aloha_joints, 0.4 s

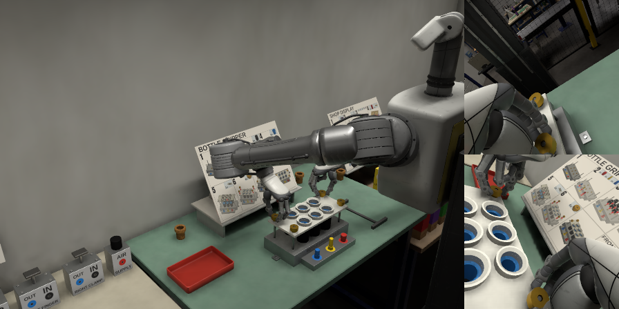R joints 24 51 -60 127 24 -58 37, 488 -137 145, -2 1 -100, 76 65 -1, 22, tips 15 31 134, 27 68 135, 7 69 135, -11 47 60. L joints 64 39 -80 98 107 -85 -107, 490 123 145, 0 -1 -100, 99 11 0, 22, tips 15 -31 134, 26 -68 135, 7 -69 135, -11 -47 60. Torso joints 913. Base. Camera -432 1122 1016, 69 -59 -42, -66 -75 -1
[1.113, 0.685, -1.393, 1.704, 1.871, -1.486, -1.876, 0.21, 0.015, -0.031, 0.134, 0.026, -0.068, 0.135, 0.007, -0.069, 0.135, -0.011, -0.047, 0.060, 0.425, 0.887, -1.050, 2.214, 0.420, -1.015, 0.654, 0.21, 0.015, 0.031, 0.134, 0.027, 0.068, 0.135, 0.007, 0.069, 0.135, -0.011, 0.047, 0.060, 0.913, 0.000, 0.000, 0.000]

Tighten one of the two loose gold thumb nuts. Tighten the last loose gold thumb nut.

[1.209, 0.555, -1.536, 1.736, 1.711, -1.726, -2.347, 0.07, 0.016, -0.048, 0.129, 0.025, -0.060, 0.133, 0.007, -0.062, 0.132, -0.011, -0.047, 0.060, 0.267, 0.556, -0.957, 2.185, -0.073, -1.598, 1.206, 0.06, 0.016, 0.048, 0.129, 0.024, 0.060, 0.132, 0.007, 0.060, 0.132, -0.011, 0.046, 0.060, 0.913, 0.000, 0.000, -0.001]
